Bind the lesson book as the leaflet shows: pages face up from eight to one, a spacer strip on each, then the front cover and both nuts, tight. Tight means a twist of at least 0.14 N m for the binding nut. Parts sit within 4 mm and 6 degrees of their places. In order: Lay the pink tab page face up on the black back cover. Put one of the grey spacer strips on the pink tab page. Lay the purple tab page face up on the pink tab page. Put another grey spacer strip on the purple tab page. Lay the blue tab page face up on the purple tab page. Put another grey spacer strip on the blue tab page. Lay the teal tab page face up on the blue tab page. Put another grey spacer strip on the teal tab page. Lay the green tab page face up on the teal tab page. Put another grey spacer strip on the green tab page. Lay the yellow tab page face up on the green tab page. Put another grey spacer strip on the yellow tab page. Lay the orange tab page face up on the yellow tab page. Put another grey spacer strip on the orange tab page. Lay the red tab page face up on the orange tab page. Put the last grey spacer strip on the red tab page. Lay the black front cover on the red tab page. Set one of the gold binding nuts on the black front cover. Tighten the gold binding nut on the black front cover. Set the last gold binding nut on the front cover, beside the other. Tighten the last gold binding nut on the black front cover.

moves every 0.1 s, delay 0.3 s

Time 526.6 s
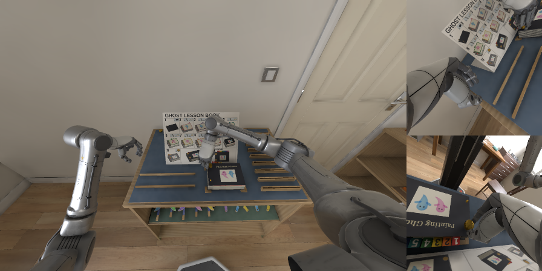C542 R506651359500600505458505409008t515530634i517561636m507549567r489547560e583598330 L416629354501600501450501413033t515474635i526425635m507425636r489457571e403631266 E488541

Rt501513497
R501499499t501513497
Rt501513497
Rt501513497
Rt501513497
Rt501513497
R501499499t501513497
Rt501513497
Rt501513497
Rt501513497
R501499500501509500500t501513496
R501499501501525501500t501513496
R502499502501537501500t501512497
R503499502501542502500t501512497
R504499501501543502500t500511497
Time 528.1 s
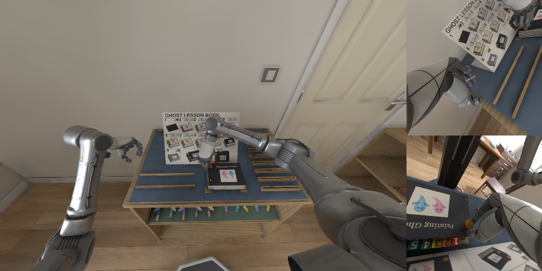C542 R506651359501600506451505413007t515531634i517560636m507549567r489547560e584598329 L416629354501600501450501413033t515474635i526425635m507425636r489457571e403631266 E488541

R504499500501543502500t500511497
R504499500501541502500t500511497
R504499499501538502500t500511497
R504500499501537502500t500511497
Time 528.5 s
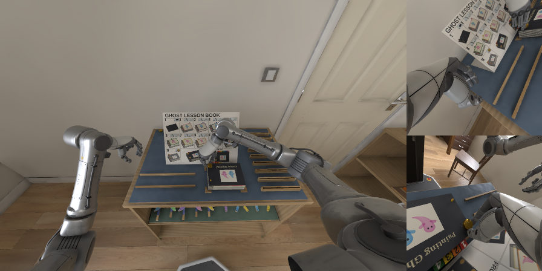C542 R506651361502600506411505455004t516532634i518558635m507549567r489547560e595603322 L416629354501600501450501413033t515474635i526425635m507425636r489457571e403631266 E488541

R503500499501536502500t500510497
R503500498501534501500t500510497
R503499497501532501500t500510497
R503499497501532501500t500510498
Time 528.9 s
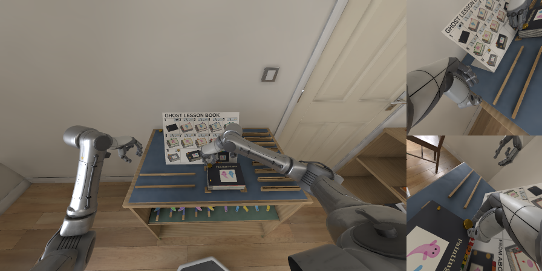C542 R508651362504600506400503507004t516533634i518558635m507549567r489547560e602610312 L416629354501600500450501413033t515474634i526425635m507425636r489457571e403631266 E488541

R503499498501533501500t500509498
R502499497501534501500t500511497i502487495
R502500496501534501500t500511497i502488496
R502500495501535501500t501510497i502489496
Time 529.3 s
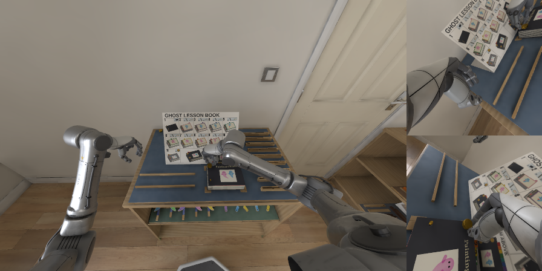C542 R510651362504600504414501551002t516534634i518557635m507549567r489547560e601619303 L416629354501600501450501413033t515474634i526425635m507425636r489457571e403631266 E488541

R502499495501536501500t500509497
R501499493501539501500t500509497i502490496
R501499493501541500500t500508498
R501500492501543500500t500506498
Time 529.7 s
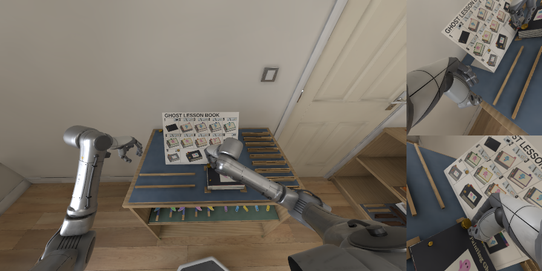C542 R511651362504600503447499585000t517538633i518553634m507549567r489547560e593630295 L416629354501600501450501413033t515474634i526425635m507425636r489457571e402631266 E488541

R499499492501543500500t500506498
R498499491501543501500t500506498i501492497
R498499492501536500500t500505498
R498500495501521500500t500506499
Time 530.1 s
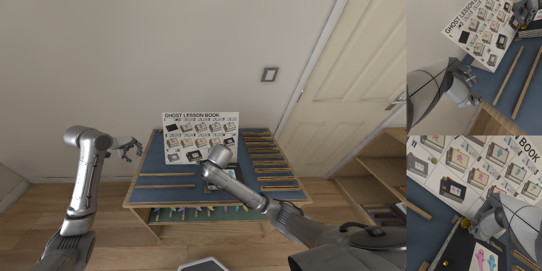C542 R513651360504600502502498600000t517541632i519550633m507549567r489547560e577639289 L416629354500600501450501413033t515474634i526425635m507425636r489457571e403631266 E488541

Rt500506499
Rt500506499
R498499499500500499500t500507498i502492497
Rt500507498
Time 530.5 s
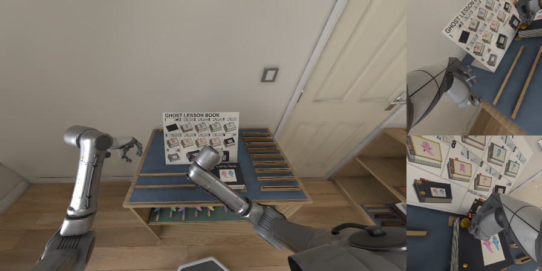C542 R514651358503600502542497591000t517541632i519550634m507549567r489547560e562643286 L416629354501600501450501413033t515474634i526425635m507425636r489457571e403631267 E488541

Rt500507498
R500499499t500504499i500494498m500500501r500499501
Rt496486504i498514504m500499505r500498504
Rt493462503i496543504m500499506r500497508
Rt493454500i497556500m500498509r500500507
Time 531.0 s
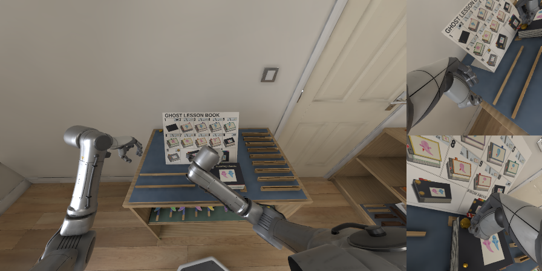C542 R513651358504600501542497591000t517542633i520551634m507549567r489547560e561643287 L416629355501600501450501413033t515474634i526425635m507425636r489457571e403631267 E488541

Rt494460496i499541497m500499508r500499506
Rt497475494i500522495r500499504
Rt499492498
Rt500499500m500501501
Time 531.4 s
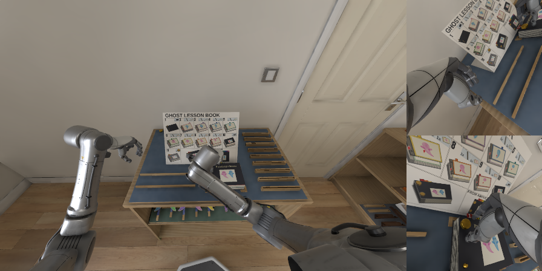C542 R514651358504600502542497591029t513519637i517580639m507547573r489544566e561642287 L416629354501600501450501413033t515474634i526425635m507425636r489457571e403631267 E488541

Rt501503501
hold
Ri500504499
hold
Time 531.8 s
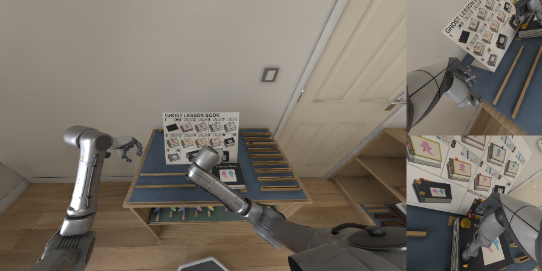C542 R514651358504600501542497591073t508488632i517608635m507547580r489543571e561643286 L416629354501600501450501413033t515474635i526425635m507425636r489457571e403631266 E488541

hold
hold
hold
hold
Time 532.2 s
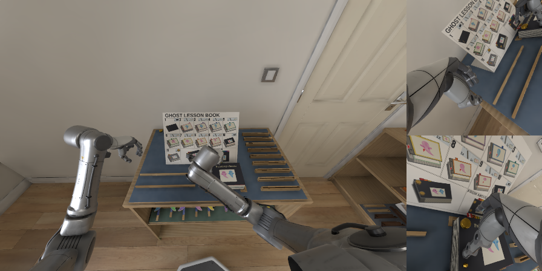C542 R514651358504600501542497591073t509490633i517612634m507547580r489543571e562643286 L416629354501600501450501413033t515474634i526425635m507425636r489457571e403631267 E488541

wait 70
R500499499500495500500
R500500499500483500500
R501500499500473499500
R502499499499468499500
R501499499499467500500
R501499500499467500500
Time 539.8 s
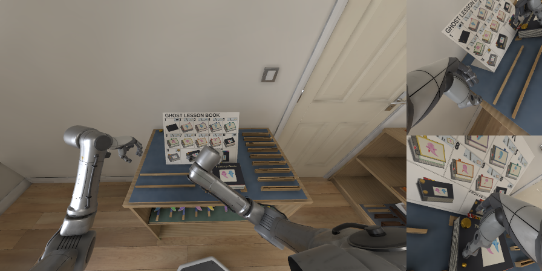C542 R514651358504600502533497594073t509490633i517612634m507547580r489543571e565642286 L416629354501600501450501413033t515474634i526425635m507425636r489457571e403631266 E488541

R501499499500467500500
R501498499500467500500
R500498499499467500500
R500499499500509500500
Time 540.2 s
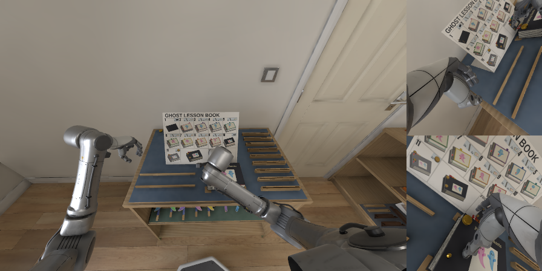C542 R514651358505600502489498599073t509490633i517612634m507547580r489543571e579640287 L416629354501600501450501413033t515474635i526425635m507425636r489457571e403631267 E488541

hold
hold
hold
hold
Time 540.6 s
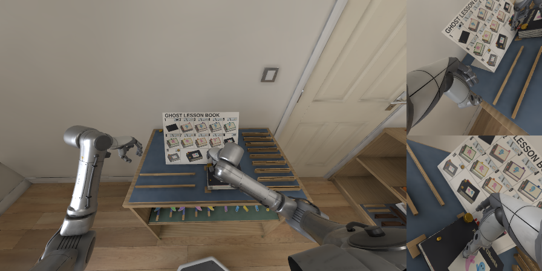C542 R514651358506600503462499592073t509490633i517612634m507547580r489543571e587636289 L416629354500600501450501413033t515474634i526425635m507425636r489457571e402631266 E488541

R501500500500502500500
R501499500500504500500
R500499499501504501500
R500499499501504501500
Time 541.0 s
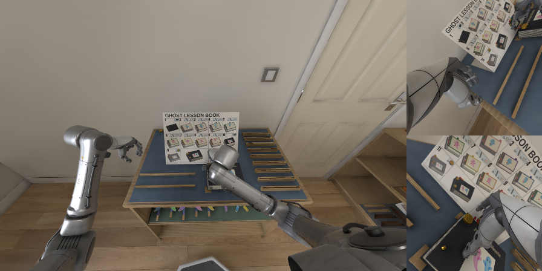C542 R514651358506600503473499596073t509490633i517612634m507547580r489543571e584638288 L416629354501600501450501413033t515474634i526425635m507425636r489457571e403631267 E488541

R500499499500504500500
R500499499500505500500
R500499499500505500500
R500500499500504500500
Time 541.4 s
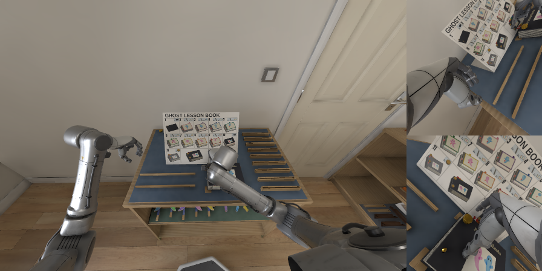C542 R514651358505600503479498598073t509490633i517612634m507547580r489543571e582639287 L416629354501600501450501413033t515474634i526425635m507425636r489457571e403631267 E488541

R501500499500504500500
R501499499
hold
hold
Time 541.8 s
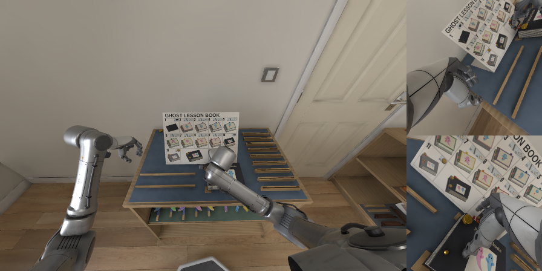C542 R514651358505600503485498599073t509490633i517612634m507547580r489543571e580640287 L416629354501600501450501413033t515474634i526425635m507425636r489457571e403631267 E488541

hold
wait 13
R501497499
R500494499
R500493499
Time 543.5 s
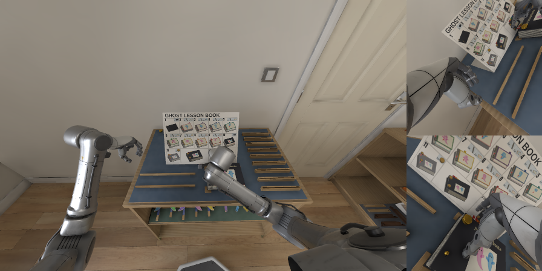C542 R514651358505600503487498599073t509490633i517612634m507547580r489543571e579640287 L416629354501600501450501413033t515474634i526425635m507425636r489457571e403631267 E488541

R500493499
R500493499
R500493499
hold
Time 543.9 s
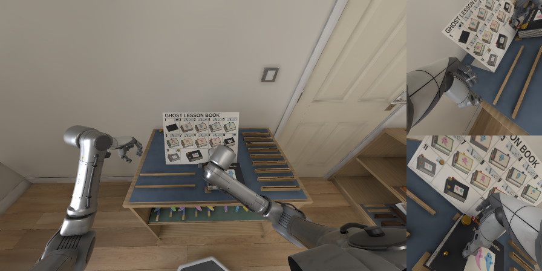C542 R514649358505600503487498599073t509490633i517612634m507547580r489543571e579640287 L416629354501600501450501413033t515474634i526425635m507425636r489457571e403631267 E488541

hold
hold
R501499499500494500500
R501499499500482499500
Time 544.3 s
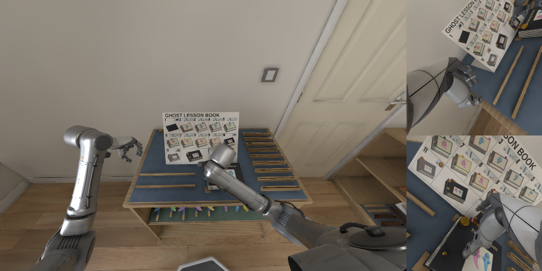C542 R514647358505600503487498599073t509490633i517612634m507547580r489543571e578639288 L416629354501600501450501413033t515474635i526425635m507425636r489457571e403631267 E488541

R501499499499473499500
R501499499499470500500
R501499499499470500500
R501499499500470500500
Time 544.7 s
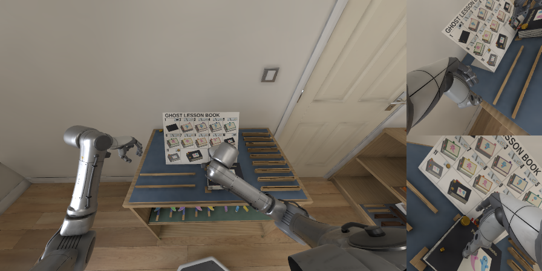C542 R514648358506600503472499596073t509490633i517612634m507547580r489543571e581638289 L416629354501600501450501413033t515474634i526425635m507425636r489457571e403631267 E488541

R500499499500470500500
R501499499499470500500
R501498499499470500500
R500499499501511500500
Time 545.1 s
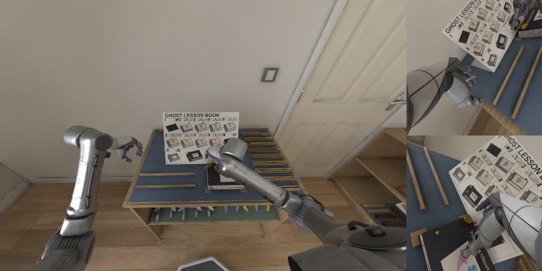C542 R514648358506600505435500576073t509490633i517612634m507547580r489543571e593632292 L416629354501600501450501413033t515474634i526425635m507425636r489457571e403631266 E488541

R499499499501523501500
R498499497
hold
hold
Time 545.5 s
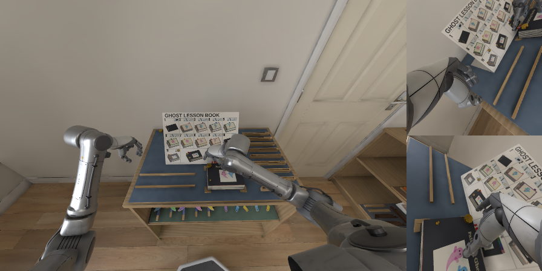C542 R514648358506600506422501562073t509490633i517612634m507547580r489543571e599626296 L416629354501600501450501413033t515474634i526425635m507425636r489457571e402631266 E488541

R501500500500502500500e495504499
R500499499500503500500
R500499498500504500500
R500498499500505500500
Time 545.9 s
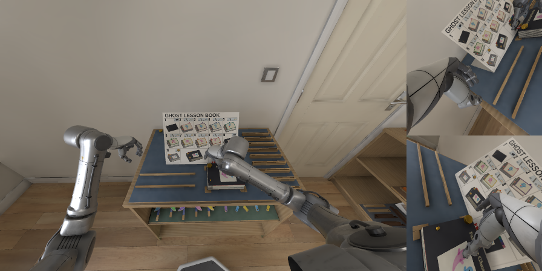C542 R514648358506600505430500571073t509490633i517612634m507547580r489543571e597629294 L416629354501600501450501413033t515474635i526425635m507425636r489457571e403631266 E488541

R500499499500505500500
R500499499501504500500
R500500499501504500500
R500500499500504500500
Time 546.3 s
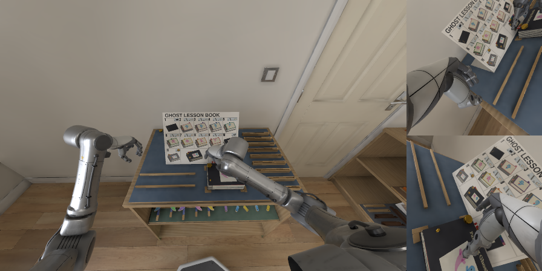C542 R514647358506600505435500576073t509490633i517612634m507547580r489543571e595631293 L416629354501600501450501413033t515474635i526425635m507425636r489457571e403631267 E488541

R500499499500504500500
hold
hold
hold
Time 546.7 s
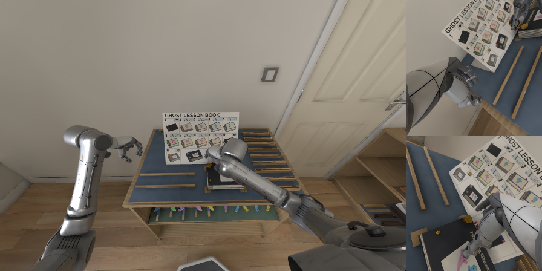C542 R514648358506600505439500579073t509490633i517612634m507547580r489543571e594632292 L416629354501600501450501413033t515474635i526425635m507425636r489457571e403631267 E488541

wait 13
R500497499
R500494499
R500492499
R500493499
R500493499
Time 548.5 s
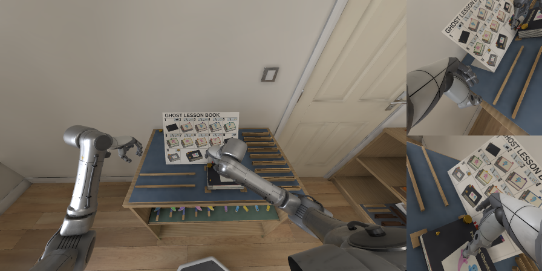C542 R514647358506600505440500580073t509490633i517612634m507547580r489543571e593632292 L416629354501600501450501413033t515474634i526425635m507425636r489457571e403631267 E488541

R500494499
R500496499
hold
hold
